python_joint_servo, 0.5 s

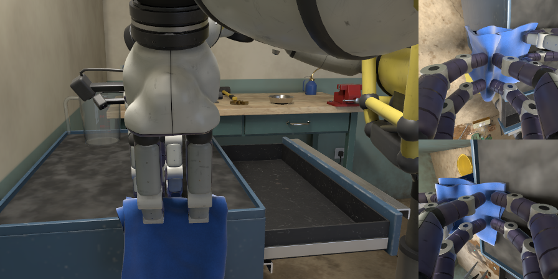R joints 106 -2 -103 77 135 -51 137, 595 336 996, -20 59 -79, 23 -75 -62, 8, tips 29 -16 234, 29 17 234, -29 16 235, -29 -17 234. L joints 122 78 -106 120 -66 85 -33, 533 450 1025, 7 -31 -95, 23 -92 32, 3, tips 29 17 234, 29 -12 232, -29 -14 233, -29 15 233. Torso joints 565. Camera 404 945 1242, 16 -96 -24, -99 -16 0
right.servo_j([1.857, -0.029, -1.790, 1.342, 2.356, -0.893, 2.388])
right.gripper.move(0.008)
right.move_thumb(0.029, -0.016, 0.234)
right.move_index(0.029, 0.017, 0.234)
right.move_middle(-0.029, 0.016, 0.235)
right.move_ring(-0.029, -0.017, 0.234)
left.servo_j([2.135, 1.353, -1.845, 2.102, -1.144, 1.476, -0.568])
left.gripper.move(0.003)
left.move_thumb(0.029, 0.017, 0.234)
left.move_index(0.029, -0.012, 0.232)
left.move_middle(-0.029, -0.014, 0.233)
left.move_ring(-0.029, 0.015, 0.233)
torso.move(0.565)

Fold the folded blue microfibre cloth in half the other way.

right.servo_j([1.858, 0.072, -1.801, 1.393, 2.368, -0.939, 2.323])
right.gripper.move(0.015)
right.move_index(0.029, 0.023, 0.236)
right.move_middle(-0.029, 0.017, 0.235)
left.servo_j([2.129, 1.226, -1.874, 2.126, -1.178, 1.382, -0.384])
left.gripper.move(0.000)
left.move_thumb(0.029, -0.011, 0.220)
left.move_index(0.029, 0.024, 0.213)
left.move_middle(-0.029, 0.024, 0.212)
left.move_ring(-0.029, -0.024, 0.212)
